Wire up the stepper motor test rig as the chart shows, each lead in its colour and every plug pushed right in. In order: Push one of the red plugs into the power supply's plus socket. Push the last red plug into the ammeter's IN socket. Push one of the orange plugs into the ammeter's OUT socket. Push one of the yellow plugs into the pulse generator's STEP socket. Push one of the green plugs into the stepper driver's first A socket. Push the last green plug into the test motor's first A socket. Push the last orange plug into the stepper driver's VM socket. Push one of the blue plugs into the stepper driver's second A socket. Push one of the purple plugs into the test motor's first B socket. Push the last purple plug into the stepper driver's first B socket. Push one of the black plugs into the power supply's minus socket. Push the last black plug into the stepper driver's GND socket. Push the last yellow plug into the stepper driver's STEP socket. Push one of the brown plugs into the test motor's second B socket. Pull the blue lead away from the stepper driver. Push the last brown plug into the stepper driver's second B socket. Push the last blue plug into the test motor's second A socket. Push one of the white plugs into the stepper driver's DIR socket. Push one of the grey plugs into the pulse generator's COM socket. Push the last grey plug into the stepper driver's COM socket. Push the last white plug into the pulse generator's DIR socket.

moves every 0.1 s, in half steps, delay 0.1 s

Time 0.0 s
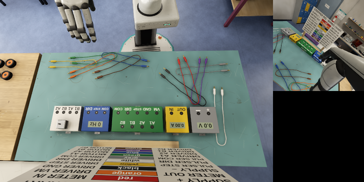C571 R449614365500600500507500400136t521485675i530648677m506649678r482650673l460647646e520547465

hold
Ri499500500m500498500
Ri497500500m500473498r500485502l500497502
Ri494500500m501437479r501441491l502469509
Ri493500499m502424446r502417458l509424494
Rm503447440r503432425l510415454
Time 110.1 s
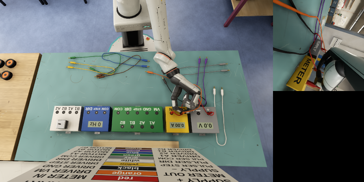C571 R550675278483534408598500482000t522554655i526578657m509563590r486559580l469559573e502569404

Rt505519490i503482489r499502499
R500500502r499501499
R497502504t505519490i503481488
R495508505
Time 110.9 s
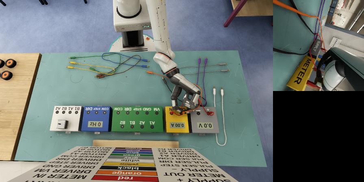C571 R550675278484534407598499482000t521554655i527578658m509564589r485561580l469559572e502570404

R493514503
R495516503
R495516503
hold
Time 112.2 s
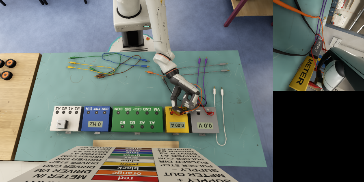C571 R550677278484534407598499482000t521555655i527578658m509564589r485561580l469559572e502570403

R495504505t505518491i502482489
R495502505t505513493i502486492
R495500505t504511495i500488493
R495500505t504509496i499489494
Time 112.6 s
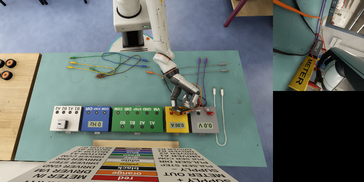C571 R550677278484534407598500482000t521554655i528578658m509564589r485561580l469559572e502570403

R495496503t504508496i500491495
R498492502t504507497i502492496
R498492502i501493496
R498492502t503506497
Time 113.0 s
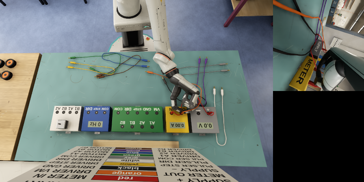C571 R550676278483534408598500482000t523554656i526578658m509564589r485561580l469559572e502569404

Rm500500501
R498494502r500500501
Rt501504498i501495497m500499503r500499502l501499502
Rm500499504r500499503l501498503
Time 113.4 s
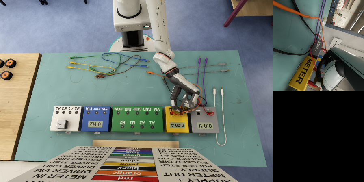C571 R550676278483534408598500482000t524554656i526578658m509564590r486560581l469559573e502569404

Rm500499505r500499504l501498504
Rm500499504
Rr500499502
hold
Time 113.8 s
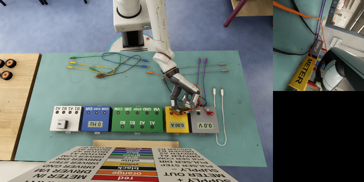C571 R550676278483534408598500482000t524554655i526579658m509562595r486559585l470557577e502569404

Rm500500502r500500501l500500501
R498498502t500502498i500497498m500500503r500500502l501500502
R498500502t500499499i500502498m500500507r500500503l500500504
R498502502t500496499i500505498m500500507l500500504
Rm500500507r500500503l500500504
R499498508t500497500i499503500m500500503r500500503
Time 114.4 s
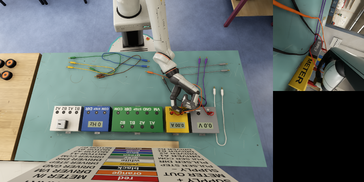C571 R549676278483534408598500482000t524551654i526582656m509561603r486559588l469557581e502569404

R502496514m500501502r500500503l500499502
R504492523r500500503
R503490529r500499502
R500482535500498500500r500499502l501499501
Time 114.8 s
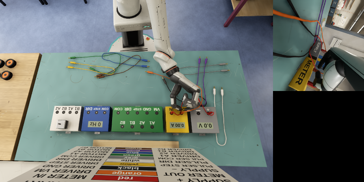C571 R550675282484534407598500483003t524549655i525584656m509562605r486558592l469556584e502567406

R498476538
R496472538500496500500
R492472533500496500500
R489474527500496500500
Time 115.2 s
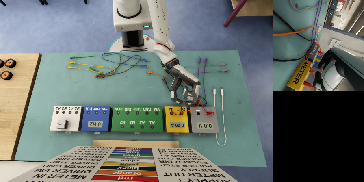C571 R550671290486534407599500485003t524549655i525584656m509562605r486557594l470555585e499562413

R490478521500496500500
R494486513
hold
hold
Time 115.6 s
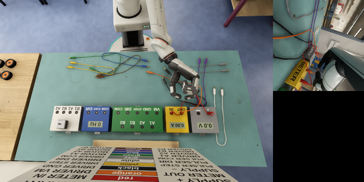C571 R549667293488534407599500487003t524549655i525584656m509562605r486557594l470555585e498560416

hold
R488492510500498500500t500499500i500501500
R474488520500496502500
R455488525499496504500
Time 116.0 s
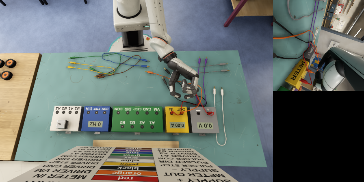C571 R547666295489534407599501489004t524548655i525585657m509562605r486557594l470555585e496558418

R442490529499494504500
R434490533497494504500
R431492535497494504500
R430496531499492504500
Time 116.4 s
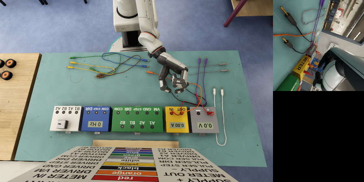C571 R534664302493532406600504494005t524548655i525585657m509562606r486557594l470555585e489555424

R431498525499492506500
R437498522499492506500
R441498523501492504500
R444496521501494504500
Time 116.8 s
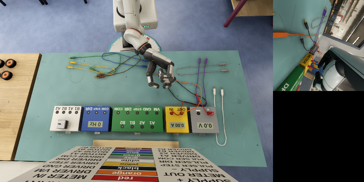C571 R521664308499532405600507501005t524548655i525585657m509562606r486557594l470555585e483553428

R441498523501494504500
R444500521499492504500
R444500519501492504500
R446502517503492505500
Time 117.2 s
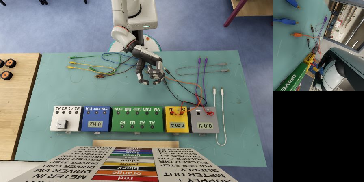C571 R509664312504532405599510507005t524548655i525585657m509562606r486557594l470555585e478552431

R448500518501492504500
R450502518501492504500
R450502518503490505500
R450500518505490507500
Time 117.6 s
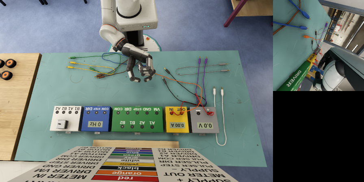C571 R499664316510534406598513515005t524548655i525585657m509562606r486557594l470555585e474551432

R450500518505490507500
R452500518505488507500
R453502516505488509500
R453500514505488509500
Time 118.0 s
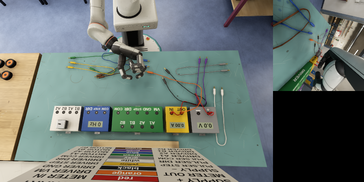C571 R489665321517537409595518525005t524548655i525585657m509562606r486557594l470555585e471551433

R453498514507488509500
R451498514508486512500
R451500514508484513500
R453500512508484513500
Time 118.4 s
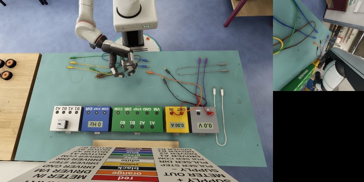C571 R479665324524543413590524536005t524548655i525585657m509562606r486557594l470555585e467552433

R455498513508486515500
R455498513509484518500
R457498515509484518500
R457498513511484518500
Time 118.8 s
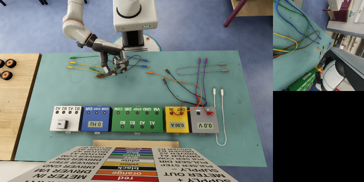C571 R469665328529551419581532549005t524548655i525585657m509562606r486557594l470555585e465552433

R455500513513484518500
R455502513513482520500
R455502513512482522500
R457500513512484522500
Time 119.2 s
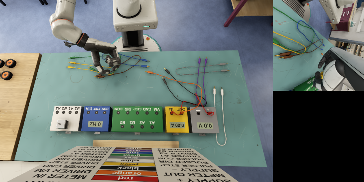C571 R459666332531562428569538562005t524548655i525585657m509562606r486557594l470555585e464553431

R457500513514484523500
R458502511514484523500
R460502511514486523500
R462502510516486523500
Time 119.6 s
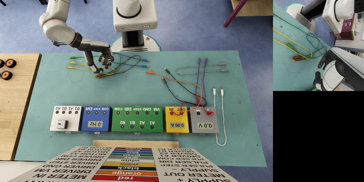C571 R450668335528574438554541573005t524548655i525585657m509562606r486557594l470555585e463554428

R462502510516486523500
R462504510516488523500
R462502512516488525500
R462502512516490525500
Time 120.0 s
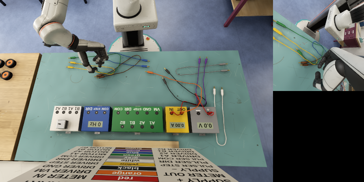C571 R441669339520585451539540583005t524548655i525585657m509562606r486557594l470555585e463556425

R462504512516490523500
R462506512518490523500
R460506509518490525500
R460506509518492525500
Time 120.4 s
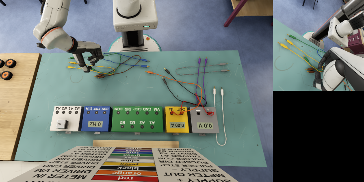C571 R431670342508592463525534590005t524548655i525585657m509562606r486557594l470555585e462557421

R458506509518492525500
R456506511518492523500
R455508513518492523500
R453510514518494525500
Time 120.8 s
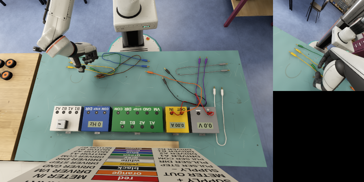C571 R420672345494597476514525596005t524548655i525585657m509562606r486557594l470555585e462560415

R453514514518494525500
R450516518520496524500
R446518519520496524500
R442522521520498524500
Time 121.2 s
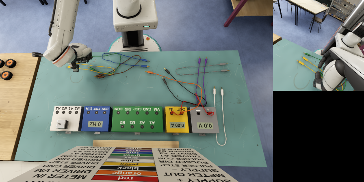C571 R408676350477597490507512599005t524548655i525585657m509562606r486557594l470555585e460565409

R439526522519500521500
R435532524512506512500
R435536524505512505500
R448536518504512501500
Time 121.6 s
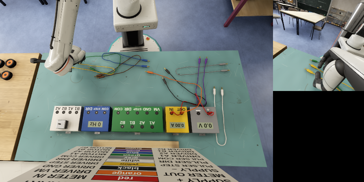C571 R393683355469595500511503599005t524548655i525585657m509562606r486557594l470555585e454572403

R468536511504508501500
R485532508502504500500
R495524505502502500500
R500512502
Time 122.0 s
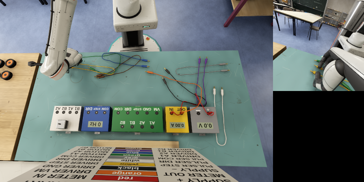C571 R388690357469595504515500599005t524548655i525585657m509562606r486557594l470555585e449577399

hold
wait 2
R500498502
hold
R500502498
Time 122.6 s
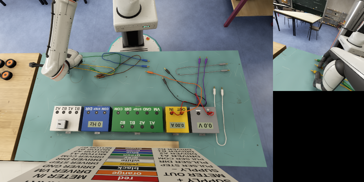C571 R388691357469595504515500599005t524548655i525585657m509562606r486557594l470555585e449578399

R501508496
R503510496
R502508500
R502506500
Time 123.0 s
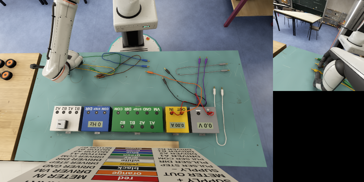C571 R388693356469595505515500599005t524548655i525585657m509562606r486557594l470555585e449579397

R501504496
R501500492
R500498490
R498498488
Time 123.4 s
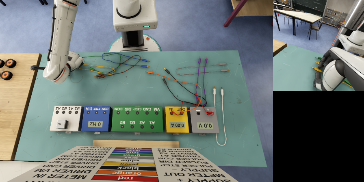C571 R388693354469595505515500599005t524548655i525585657m509562606r486557594l470555585e448581396

R498498486
R498498486
R500500490
R500502498
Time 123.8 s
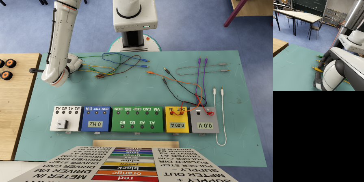C571 R387694351469595505515500599005t524548655i525586657m509562606r486557594l470555585e448583394

R501504504
R501506506
R501506506
R501504504
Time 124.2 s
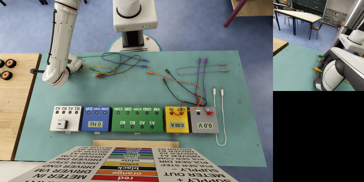C571 R388695351469595505515500599005t524548655i525585657m509562606r486557594l470555585e448583394

hold
hold
Rt500505500i500495500
hold
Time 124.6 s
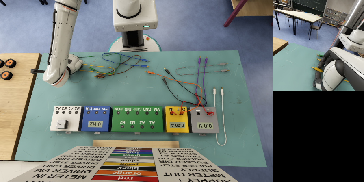C571 R388695351469595504515500599003t524549654i525585657m509562606r486557594l470555585e448583394

Ri501495500
Rt500503500i501495500
Rt500498500i500499500
Rt500501499i500498499m500500498r500500498l500501498
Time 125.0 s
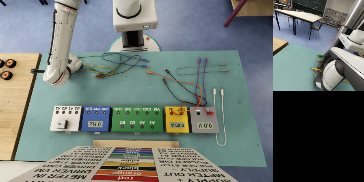C571 R388695351469595504515500599000t524552654i526580657m509562605r486557594l470555585e448583394

Rt500502498i500498498m500499495r500500496l501500496
Rt501504498i501497498r500500496l501501496
Rt501503499m500500495r500500496l501501496
Ri500497499m500500495r500500496l500501496
Rt500502500r500501496
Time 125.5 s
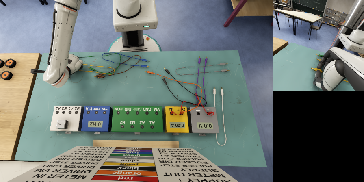C571 R388696351469595504515500599000t525553654i527579656m509562599r486557588l470557579e448583394

Rt500501500i500499500m500500496r500501496l500501497
Rm500501498r500502498l500501499
Rm500501500
Rt500502499r499500501l500500501
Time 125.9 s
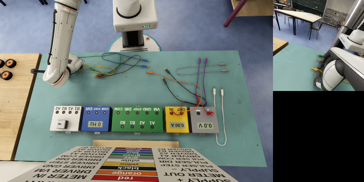C571 R388695351469595504515500599000t525552654i526579656m510562595r486559584l470558576e448583394

hold
hold
R504500503
hold
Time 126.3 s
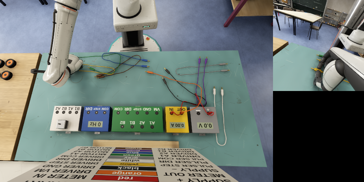C571 R388695351469595504515500599000t525553654i526579656m510563596r485559585l469558577e448583394

hold
hold
R502492502
R502484500i500498499
R502480500
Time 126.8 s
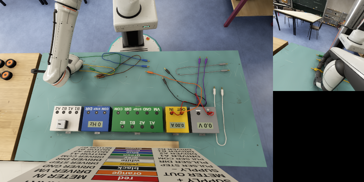C571 R388695351469595505515500599000t525553654i526579656m510563596r485559585l469558577e448583395

R500480502
R500480502
R500482502
R502488502
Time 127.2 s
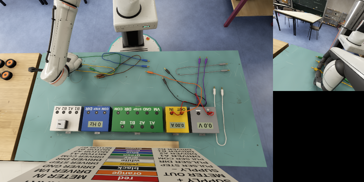C571 R388691351469595504515500599000t525553654i526579656m510563596r485559585l469558577e449581396

Rm499500501l501499501
hold
hold
R502484500498500500500t501503499i501497499m500500499l500501499
R505470495494500499500t501504499i501496499m500501496r500501497l500501497
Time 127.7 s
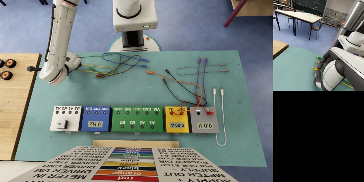C571 R388690351469595504515500599000t525553654i526579656m509562596r485558586l470557578e449580396

R510462489488504496500t501505498i501496498m500500496r500501496
R513462486483508491500t500504498m500500496r500501496l501501497
R515458480480510488500t500505498i500495498m500501497r500501497l500501498
R520458477478510486500r500502498l500501498
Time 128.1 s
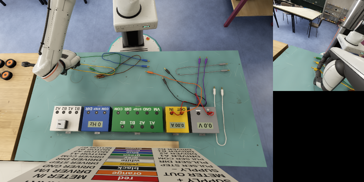C571 R390682348473596496519510598000t525553654i527579656m509563591r486559582l469558574e450575401

R520464475478510484500m500501498r500502498
R518470477477510482500t501507497i501494497
R520474477477510480500t501508496i501493496
R522476479479510480500t501509496i501492496
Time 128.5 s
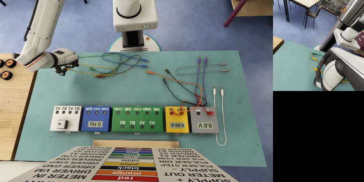C571 R395675341484597481529523593000t525553654i526578657m509564589r486561580l469559572e450571406

R524480480479510478500t502510495i502491495
R526482478479510478500t502511495i502490495
R524482480479510480500
R525486482479510478500
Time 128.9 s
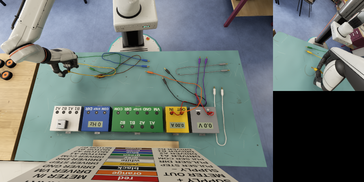C571 R401670334496595468540531586000t525554654i526578657m509564589r486561580l469559572e448569409

R523488482481510479500
R521488481481510479500
R521488481480510476500
R521490481480510476500
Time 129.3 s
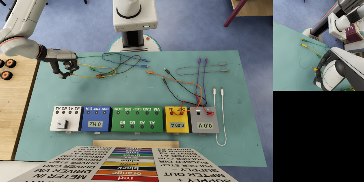C571 R407668329508589455552535578000t525554655i526578657m509564589r486561580l469559572e446568411

R522490479481510479500
R520492477481510479500
R520496479482510477500
R521498481484510477500
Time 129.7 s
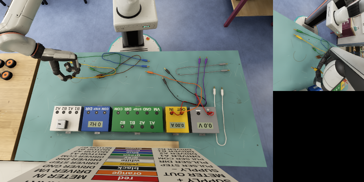C571 R412665323517580442564536568000t525554655i526578657m509564589r486561580l469559572e444569413

R521496481484512477500
R523496482484512477500
R526498480484512477500
R526498478484512477500
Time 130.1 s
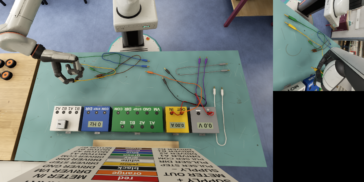C571 R417664317524569432576531558000t525554655i526578657m509564589r486561580l469559572e442569414

R526498476484512475500
R527498474484512475500
R529500472486512477500
R531500471486512477500
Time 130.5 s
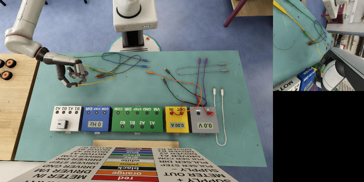C571 R423663310528556422586522547000t525554655i526578657m509564589r486561580l469559572e440571413

R534502469486512475500
R532506465486512475500
R533506459486512477500
R538508454486512477500
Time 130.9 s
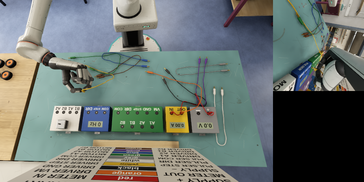C571 R430663301529542414592510537000t525554655i526578657m509564589r486561580l469559572e439574409

R541512448486512477500
R540514442487510482500
R534516445489504490500
R526516454492498497500i502489494
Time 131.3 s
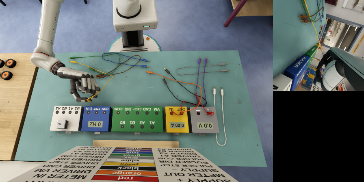C571 R438665288528530409596499529000t525554655i526578657m509564589r486561580l469559572e438581402

R518514466494496501500
R512508478496496501500
R508504491
R502500498t500508496i501492496
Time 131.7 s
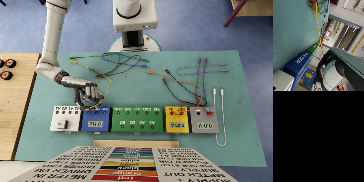C571 R441667281531527409595500532000t525554655i526578657m509564589r486561580l469559572e438586398

Rt500505498i501495498l500501499
hold
hold
Rl501500500
